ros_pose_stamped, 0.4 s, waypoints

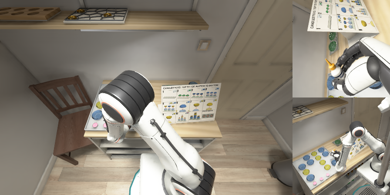R 525 208 160, 99 9 -10, 4 -89 -45, 28, tips 21 39 177, 34 88 178, 8 89 178, -15 60 83, -31 58 75. Base. Head 0 50. Camera 17 158 828, 64 0 -77, 0 -100 0
pose: {position: {x: 0.5248, y: 0.2080, z: 0.1602}, orientation: {x: -0.728, y: 0.141, z: -0.644, w: 0.188}}
gripper: {position: 0.0277}
thumb: {thumb_x: 0.0214, thumb_y: 0.0394, thumb_z: 0.1770}
index: {index_x: 0.0340, index_y: 0.0879, index_z: 0.1781}
middle: {middle_x: 0.0085, middle_y: 0.0888, middle_z: 0.1780}
ring: {ring_x: -0.0147, ring_y: 0.0596, ring_z: 0.0832}
little: {little_x: -0.0311, little_y: 0.0576, little_z: 0.0754}
base: {forward: 0.0000, left: 0.0000, turn_left: 0.000}
head: {pan: -0.001, tilt: 0.881}

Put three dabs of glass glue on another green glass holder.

pose: {position: {x: 0.4615, y: 0.2183, z: 0.1365}, orientation: {x: -0.806, y: 0.011, z: -0.590, w: 0.029}}
gripper: {position: 0.0126}
thumb: {thumb_x: 0.0216, thumb_y: 0.0464, thumb_z: 0.1757}
index: {index_x: 0.0336, index_y: 0.0850, index_z: 0.1772}
middle: {middle_x: 0.0090, middle_y: 0.0843, middle_z: 0.1761}
ring: {ring_x: -0.0149, ring_y: 0.0597, ring_z: 0.0832}
little: {little_x: -0.0306, little_y: 0.0576, little_z: 0.0754}
base: {forward: 0.0001, left: -0.0001, turn_left: 0.000}
